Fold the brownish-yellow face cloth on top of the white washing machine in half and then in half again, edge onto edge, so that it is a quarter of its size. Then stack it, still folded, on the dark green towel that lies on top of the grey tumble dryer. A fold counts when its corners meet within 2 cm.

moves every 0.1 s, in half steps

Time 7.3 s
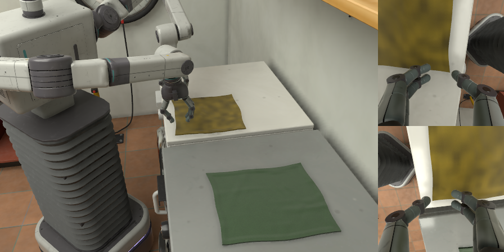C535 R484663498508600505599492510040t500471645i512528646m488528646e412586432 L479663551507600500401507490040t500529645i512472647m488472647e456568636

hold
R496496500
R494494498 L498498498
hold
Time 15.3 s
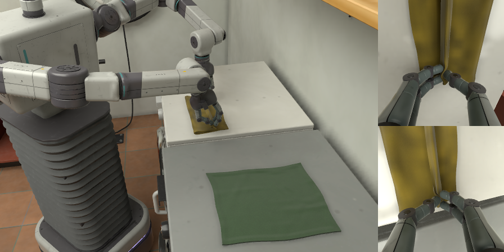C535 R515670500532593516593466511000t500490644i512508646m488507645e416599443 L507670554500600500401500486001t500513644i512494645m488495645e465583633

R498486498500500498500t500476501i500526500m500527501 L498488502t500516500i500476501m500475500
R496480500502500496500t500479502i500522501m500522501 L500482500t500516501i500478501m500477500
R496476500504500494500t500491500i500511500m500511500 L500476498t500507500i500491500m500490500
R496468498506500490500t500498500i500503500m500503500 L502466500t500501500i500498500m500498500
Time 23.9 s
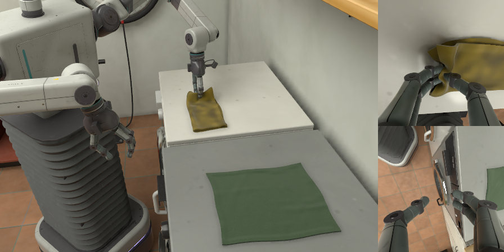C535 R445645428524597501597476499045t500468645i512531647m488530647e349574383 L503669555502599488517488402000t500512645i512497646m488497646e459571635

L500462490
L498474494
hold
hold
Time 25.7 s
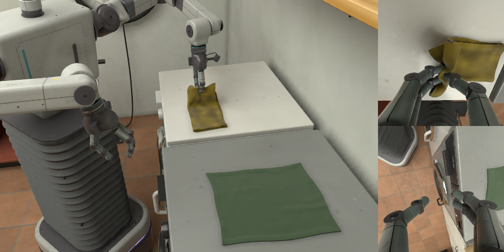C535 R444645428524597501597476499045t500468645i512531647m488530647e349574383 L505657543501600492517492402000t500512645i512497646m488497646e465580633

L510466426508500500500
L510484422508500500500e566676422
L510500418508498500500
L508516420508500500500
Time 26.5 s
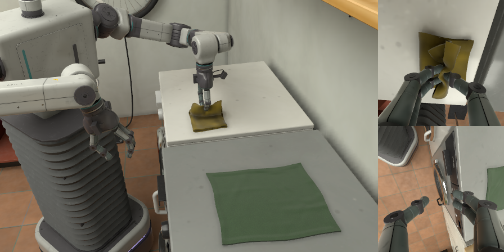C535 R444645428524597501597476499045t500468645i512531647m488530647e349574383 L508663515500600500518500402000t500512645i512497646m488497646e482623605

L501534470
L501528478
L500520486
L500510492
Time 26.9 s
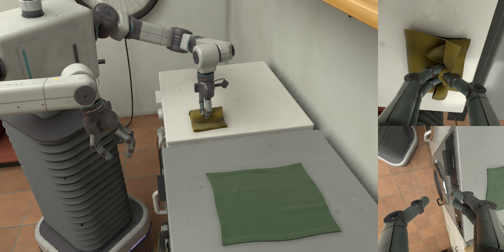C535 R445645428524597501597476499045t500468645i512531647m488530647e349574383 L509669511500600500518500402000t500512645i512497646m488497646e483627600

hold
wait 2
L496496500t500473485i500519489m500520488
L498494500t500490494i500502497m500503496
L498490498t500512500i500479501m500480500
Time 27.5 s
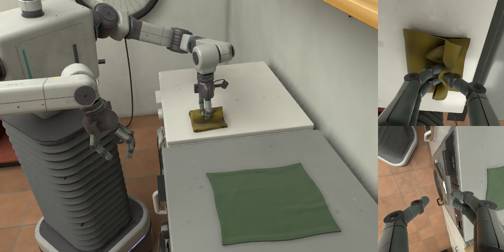C535 R444645428524597501597476499045t500468645i512531647m488530647e349574383 L509669511500600500518500402000t500512645i512497646m488496646e483627599

L498488498t500522501i500472501m500476500
L498484496t500525502i500469501m500470501
L498480496t500516501i500482500m500481500
L500474496t500505500i500493500m500491500e510488492
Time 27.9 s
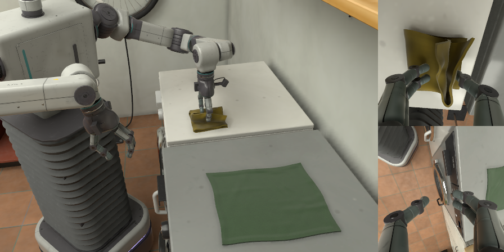C535 R444645428524597501597476499045t500468645i512531647m488530647e349574383 L509666510500600500518500402049t500534646i512467647m488468647e483627598

L500466494m500499500e516478492
L502458488504500500500e521472479
L501456482510500502500e527474461
L505466472518500503500e532476433
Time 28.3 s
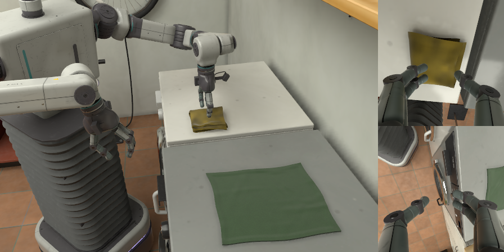C535 R444645428524597501597476499045t500468645i512531647m488530647e349574383 L510660508500600502517502402051t500535645i512467647m488467647e487622595

L509480466528500505500e534478415
L509486468526502505500e530474419
L505490478520500503500e522474441
L500494490512500502500e511484468
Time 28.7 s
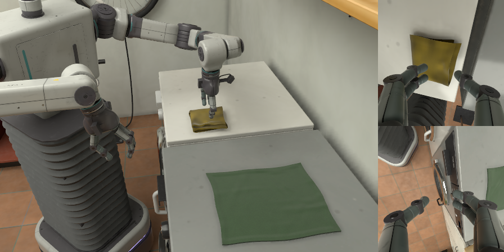C535 R445645428524597501597476499045t500468645i512531647m488530647e349574383 L512656502496598520517521404051t500535645i512467647m488467647e493616581

L498496498504500500500
L498496502
hold
hold
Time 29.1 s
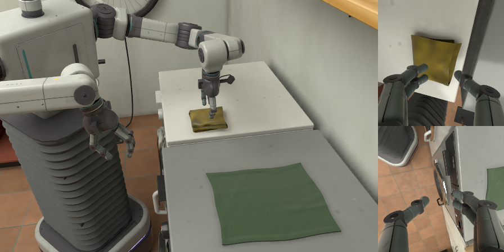C535 R444645428524597501597476499045t500468645i512531647m488530647e349574383 L512656502496597522517523404051t500535645i512467647m488467647e493616579

hold
L510510496506500502500
L524522491514500502500e509488460
L534532487520500503500e512478444
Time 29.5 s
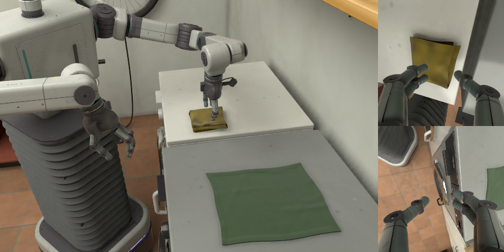C535 R444645428524597501597476499045t500468645i512531647m488530647e349574383 L513658501495597525517525405051t500535645i512467647m488467647e494615576

L538532487522500503500e512476438
L532534491518500503500e508482442
L524532495512500502500e505486458
L512526502506500500500e501490478
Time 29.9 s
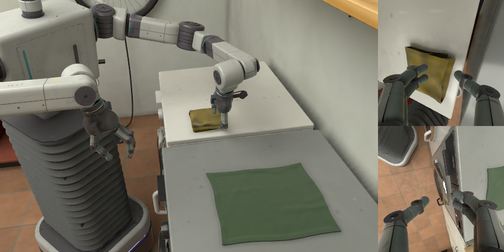C535 R445645428524597501597476499045t500468645i512531647m488530647e349574383 L521666499492592539516540410051t500535645i512467647m488467647e495611566

L502522508e502494492
L498512512e502490502
L500502514
L500496514
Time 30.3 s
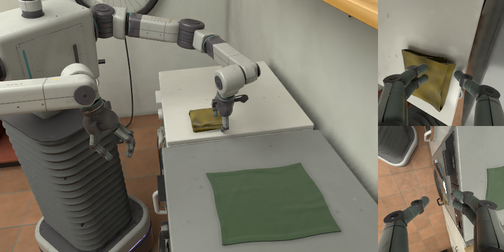C535 R444645428524597501597476499045t500468645i512531647m488530647e348574383 L522669501493591540516541410051t500535645i512467647m488467647e496609567

L500498512e502490504
L500498512e502486502
L500496512e502486502
L498496510e502488500
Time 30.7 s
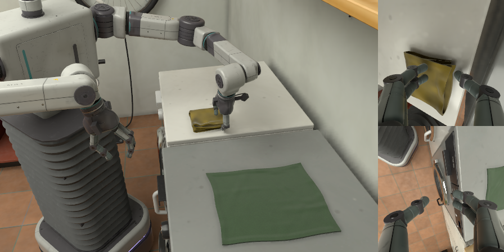C535 R444645428524597501597476499045t500468645i512531647m488530647e349574383 L522669503493591540516541410051t500535645i512467647m488467647e496606569

L498496506e502490496
L498492496e502490490
L494488488498500498500e502488488
L482482485492500498500
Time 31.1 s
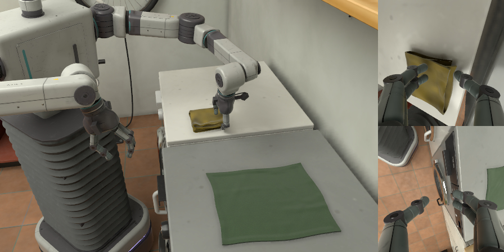C535 R444645428524597501597476499045t500468645i512531647m488530647e349574383 L522669503493592539516540410051t500535645i512467647m488467647e496604569

L472476487486500498500
L468476491484500496500
L470478491486500496500
L480484495492500498500
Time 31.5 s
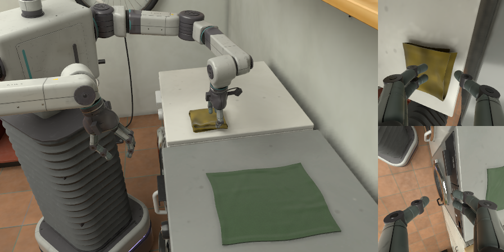C535 R444645428524597501597476499045t500468645i512531647m488530647e349574383 L517665500495595530517531406051t500535645i512467647m488467647e496603573

hold
hold
hold
hold
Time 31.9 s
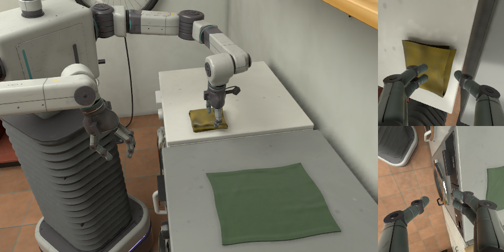C535 R444645428524597501597476499045t500468645i512531647m488530647e349574383 L516664499495596529517529406051t500535645i512467647m488467647e496603574

L498494500
R498494500e504506498 Le504508496
R498494500e504514496 L498494500e508516498
Re504524494 Le510524500
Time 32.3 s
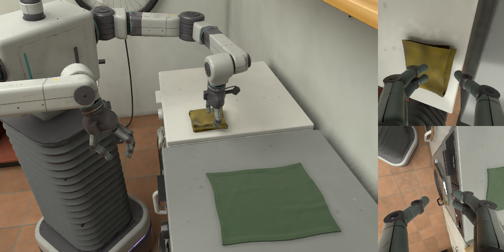C535 R444645428524597501597476499045t500468645i512531647m488530647e349575382 L515664499495596529517529406051t500535645i512467647m488467647e497604574

Re504526494 Le512524500
Re504530492 Le512528500
R496494502e506534492 L498494502e514534498
Re508536492 Le514536498
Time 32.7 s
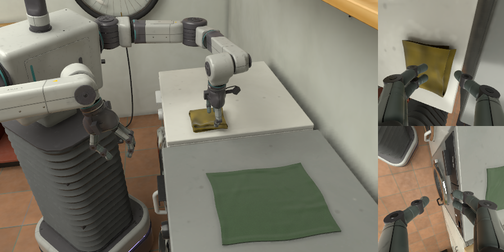C535 R444645428524597501597476499045t500468645i512531647m488530647e349581381 L516664499495596529517529406051t500535645i512467647m488467647e499610575

Re510536492 Le516536496
Re510538492 Le516538496
R498498500e510536492 L498496500e514536494
Re510532492 L498496500e514532494
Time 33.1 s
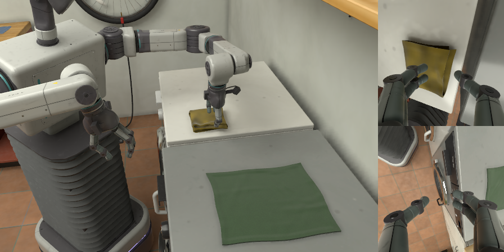C535 R445645428524597501597476499045t500468645i512531647m488530647e350588379 L516664499495596529517529406051t500535645i512467647m488467647e502617575

R498498502e510526494 L496498502e512520494
Re510522496 L496500502e510514494
hold
hold
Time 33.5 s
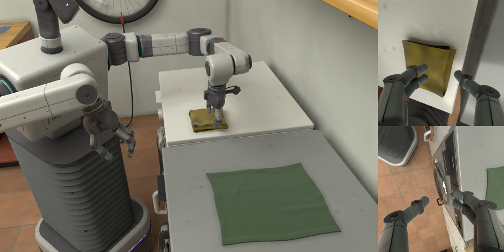C535 R445645428524597501597476499045t500468645i512531647m488530647e350592378 L516664499495596529517529406051t500535645i512467647m488467647e504620575

hold
hold
hold
hold
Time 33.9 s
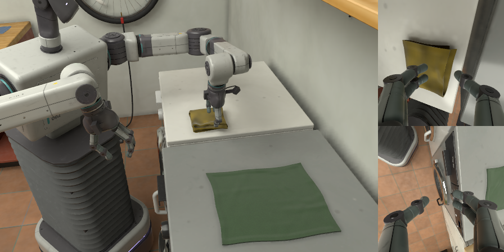C535 R444645428524597501597476499045t500468645i512531647m488530647e350592378 L516664500495596529517529406051t500535645i512467647m488467647e504620575

R498500500 L490514504494504500500e498498514
L482530509488508498500e495496530
L484538510488506498500e493502530
L490534506492504500500
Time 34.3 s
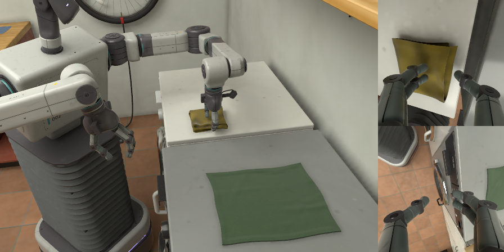C535 R444645428524597501597476499045t500468645i512531647m488530647e350593378 L514670501497597523513523404051t500535645i512467647m488467647e503620580

L494532504496502500500
L496526502
L498512500
hold
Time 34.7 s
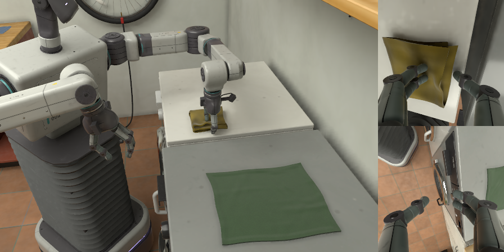C535 R444645428524597501597476499045t500468645i512531647m488530647e350592378 L513673500497598521513521403048t500532644i512466647m488467647e503621582

Li500501500
Lt500503502
Lt500500502i500503500m500503500
Lt500497501i500505500m500505500
Lt500496501i500505500
Lt500496500i500505500m500505500
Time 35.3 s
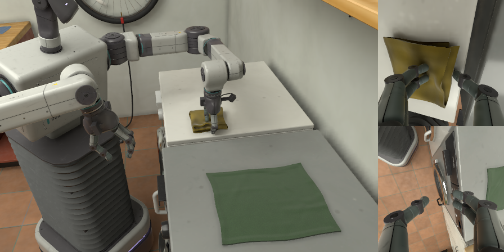C535 R444645428524597501597476499045t500468645i512531647m488530647e351592378 L513673500497598520513520403044t500531645i512469647m488469647e503621582

Lt500496500i500505500m500505500
Lt500496500i500506500m500505500
Lt500496501m500505500
Li500506500m500505500
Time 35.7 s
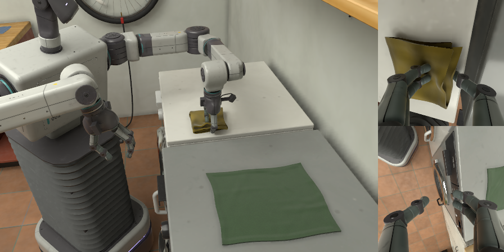C535 R444645428524597501597476499045t500468645i512531647m488530647e351592378 L513673500497598521513521403036t500527645i512473647m488473647e503621582

Lt500496501i500506500m500505500
Lt500495500i500506500m500506500
Lt500495500i500506500
Lt500495500i500507499m500506500
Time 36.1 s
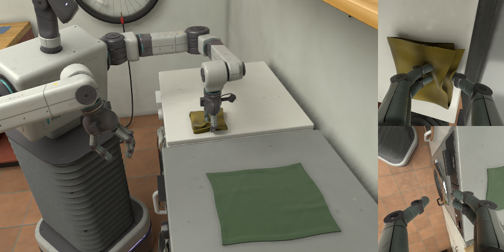C535 R444645428524597501597476499045t500468645i512531647m488530647e351592378 L513673500497598521513521403029t500523645i512476647m488476647e503621581

Lt500495500i500507499m500506499
Lt500495500i500507499m500506499
Lt500495500i500501499m500506499
Lt500495500
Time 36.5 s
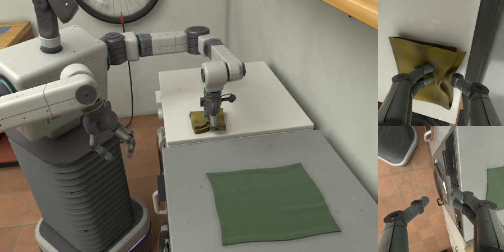C535 R444645428524597501597476499045t500468645i512531647m488530647e351592378 L513673501497597522513522403021t500518645i512479647m488479647e503621581

Lt500495500m500501500
Lt500495500
Lt500495500i500500501
Lt500495500m500501500
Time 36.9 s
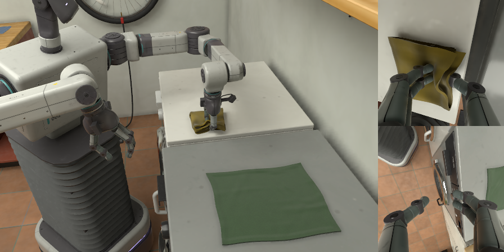C535 R444645428524597501597476499045t500468645i512531647m488530647e351592378 L513673501497597522513522403017t500512646i512478646m488478647e503621581

Lt500494500
Lt500494500m500501500
Lt500494500
Lt500493499
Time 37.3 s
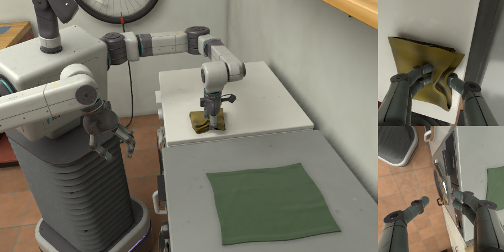C535 R444645428524597501597476499045t500468645i512531647m488530647e351592378 L513673501497597522512522403013t500507647i512477647m488478647e503621581

Lt500493496i500506498m500506498
Lt500481489i500516495m500516495
Lt500473481i500525490m500525490
Lt500472480i500526489m500527489
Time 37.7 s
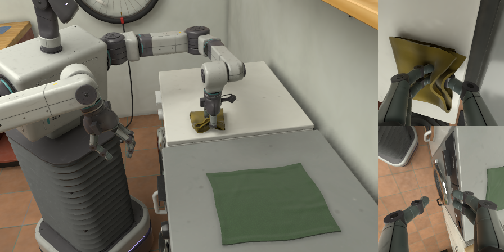C535 R444645428524597501597476499045t500468645i512531647m488530647e351592378 L513673501497597522513523403004t500501643i512480646m488480646e503621581

Li500525490
Lt500475482m500525490
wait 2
L500496500
L500486500
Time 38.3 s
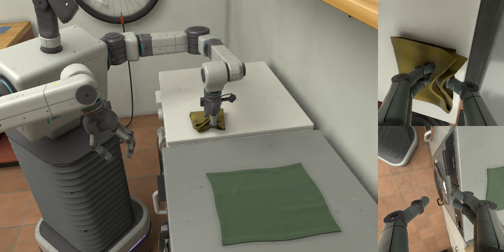C535 R444645428524597501597476499045t500468645i512531647m488530647e351592378 L513673501497597522513523403002t500500643i512481645m488481645e503621581

L500474500
L498464500
L496454502e502476494
L496452502e502468494
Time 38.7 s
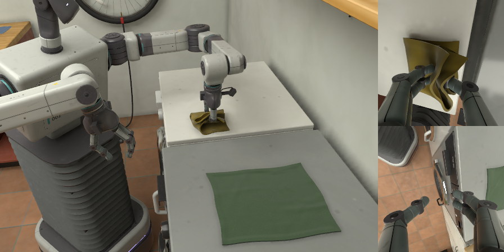C535 R444645428524597501597476499045t500468645i512531647m488530647e350592378 L513666501497598522512522403002t500500643i512481645m488481645e503618581

L498466500e502478494
hold
hold
hold
hold
